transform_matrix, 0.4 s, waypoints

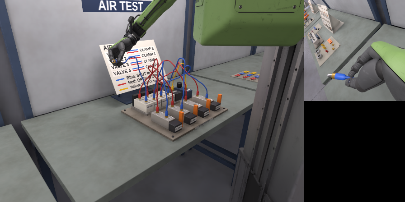R 380 -436 1171, -16 86 -49, 94 -2 -34, 0, tips 20 38 125, 21 57 126, 6 33 91, -11 40 108. Base. Camera 203 432 1361, 3 -92 -39, -100 -4 0
matrix: 0.296 0.942 -0.159 0.380 0.512 -0.016 0.859 -0.436 0.806 -0.336 -0.487 1.171; gripper: 0.000; thumb: 0.020 0.038 0.125; index: 0.021 0.057 0.126; middle: 0.006 0.033 0.091; ring: -0.011 0.040 0.108
base: 0.000 0.000 0.000

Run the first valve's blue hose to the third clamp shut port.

matrix: 0.240 0.946 -0.219 0.374 0.507 0.070 0.859 -0.435 0.828 -0.317 -0.463 1.190; thumb: 0.020 0.043 0.124; index: 0.021 0.052 0.125; ring: -0.010 0.039 0.106
